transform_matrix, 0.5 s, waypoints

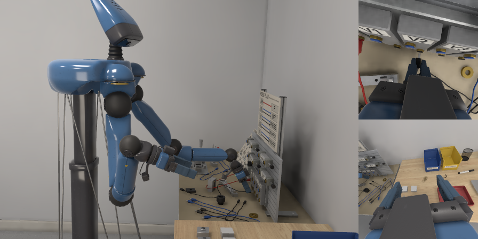R 378 -468 402, 92 13 -38, 14 -99 0, 94. L 726 246 68, 48 0 -88, 1 -100 0, 14. Base. Camera 342 -1674 785, -1 99 -17, 100 1 3
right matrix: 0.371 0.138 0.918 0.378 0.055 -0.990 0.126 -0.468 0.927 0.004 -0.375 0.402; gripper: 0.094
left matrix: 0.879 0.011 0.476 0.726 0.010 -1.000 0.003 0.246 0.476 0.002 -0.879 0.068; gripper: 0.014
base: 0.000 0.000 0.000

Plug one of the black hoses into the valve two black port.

left matrix: 0.879 0.011 0.478 0.737 0.010 -1.000 0.003 0.246 0.478 0.002 -0.879 0.069; gripper: 0.000
